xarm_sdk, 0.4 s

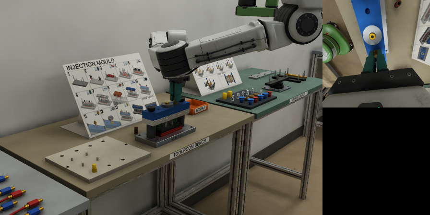R 764 -159 145, 0 0 -100, 95 -31 0, 10. Base. Camera 229 1244 570, 37 -88 -30, -92 -40 2
arm.set_servo_cartesian([764.3, -159.4, 145.4, 179.8, 0.1, 72.1])
arm.set_gripper_position(95)
base.move(0.0, 0.0, 0.0)

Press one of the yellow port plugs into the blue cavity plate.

arm.set_servo_cartesian([764.6, -159.4, 148.0, 179.8, 0.1, 72.3])
arm.set_gripper_position(185)
